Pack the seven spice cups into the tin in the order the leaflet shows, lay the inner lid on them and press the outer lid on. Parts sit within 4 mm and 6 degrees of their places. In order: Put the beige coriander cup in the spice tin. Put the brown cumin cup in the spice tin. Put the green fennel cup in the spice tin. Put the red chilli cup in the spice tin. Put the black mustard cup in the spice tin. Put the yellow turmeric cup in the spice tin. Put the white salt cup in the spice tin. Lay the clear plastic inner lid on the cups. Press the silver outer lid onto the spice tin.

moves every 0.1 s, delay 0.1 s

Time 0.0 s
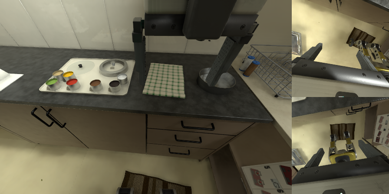C548 R513529289500600500600500498110e583491291 L373552285500600500600500498110e380494213 E501547

hold
E509497
E533490
E566480
E599471
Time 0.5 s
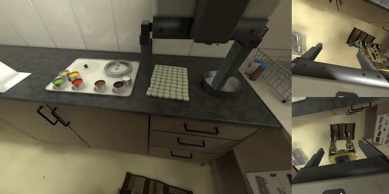C546 R517530288500600500600500491110e587492285 L377553293500600500600500491110e379494221 E505546

E623464
E634460
E630461
E611467
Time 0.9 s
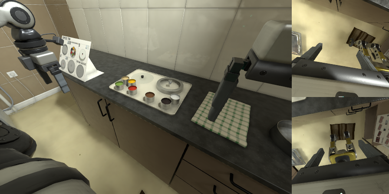C537 R545533267500600500579500438110e603495226 L431556348500600500579500438110e394498286 E539536

E579477
hold
hold
hold
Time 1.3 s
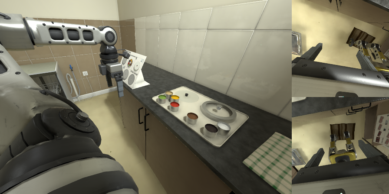C532 R554535252500600500560500420110e598497198 L465558361500600500560500420110e413500311 E554532

hold
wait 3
E493507
E473529
E443562
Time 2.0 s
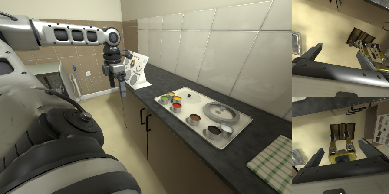C533 R554535253500600500560500420110e599497199 L464558361500600500560500420110e412499310 E554532

E414593
E397612
E398611
E417590
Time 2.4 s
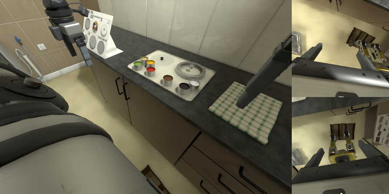C551 R544528271500600500580500440110e603490232 L428551349500600500580500440110e392493286 E537551

E449555
hold
hold
hold
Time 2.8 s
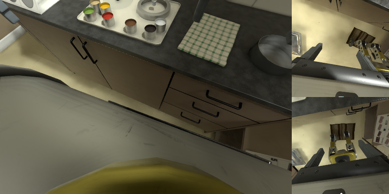C569 R531523288500600500594500465110e598485267 L398546331500600500594500465110e381488261 E521568

hold
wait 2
B502500500
B510500500
B525500500
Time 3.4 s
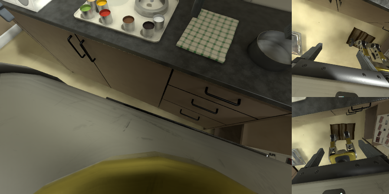C569 R531523288500600500594500466110e598485268 L397546330500600500594500466110e381488260 E520569

B541500500
B550500500
B552500500
B546500500
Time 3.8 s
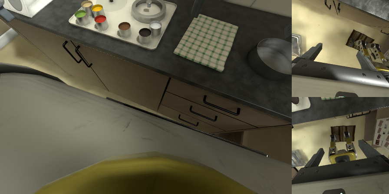C569 R531523288500600500594500466110e598485267 L397546330500600500594500466110e381488259 E520569

B533500500
B516500500
hold
hold
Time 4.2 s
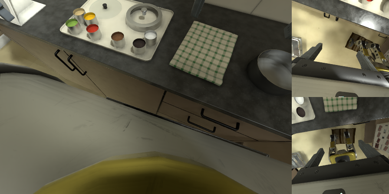C569 R531523288500600500594500466110e598485267 L397546330500600500594500466110e381488259 E520569

hold
hold
hold
hold
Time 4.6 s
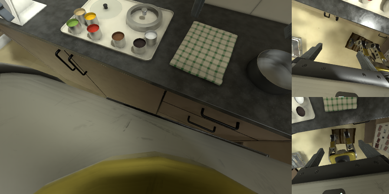C569 R531523288500600500594500466110e598485268 L397546330500600500594500466110e381488260 E520569

L492499504502498500500
L484497510505497499500
L475495516508495499500
L469494520510494499500
